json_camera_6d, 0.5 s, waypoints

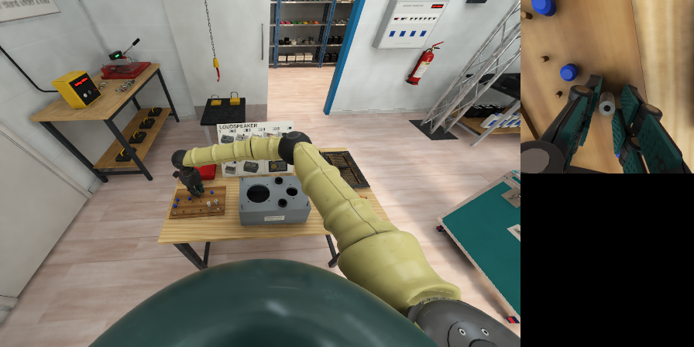R -334 95 922, 1 67 74, 43 -67 60, 24. Base. Head -5 48. Camera 782, 0 -67 -74
{"arm": {"position": [-0.334, 0.095, 0.922], "rotation": [-0.903, -0.316, 0.292, 0.430, -0.672, 0.602], "gripper": 0.024}, "base": [0.000, 0.000, 0.000], "head": [-0.087, 0.838]}

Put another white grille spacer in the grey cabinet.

{"arm": {"position": [-0.334, 0.095, 0.921], "rotation": [-0.903, -0.315, 0.293, 0.430, -0.673, 0.602], "gripper": 0.000}, "base": [0.000, 0.000, 0.000], "head": [-0.086, 0.838]}
